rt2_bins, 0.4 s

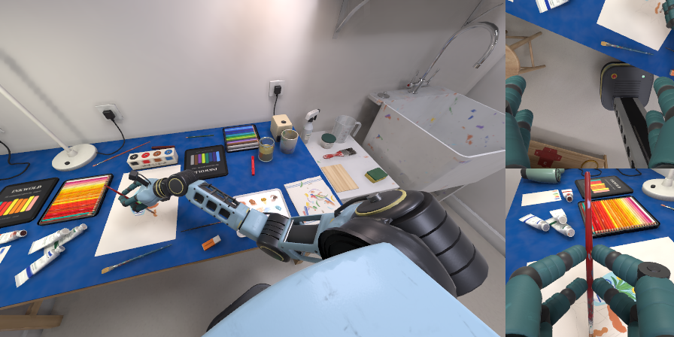R 587 126 130, 52 76 -38, 82 -57 -1, 3, tips 19 -10 131, 19 9 131, -19 10 131, -19 -10 131. L 465 329 404, 0 0 -100, 0 -100 0, 112, tips 19 66 131, 19 -66 131, -19 -66 131, -19 66 131. Base. Head -34 49. Camera 118 -42 613, 54 -37 -75, -56 -83 0

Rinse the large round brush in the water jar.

0 133 135 126 111 140 123 255 128 128 128 128 128 128 128 128 128 128 128 128 128 128 128 128 128 128 0 128 128 128 128 128 128 128 128 128 128 128 128 128 128 128 128 128
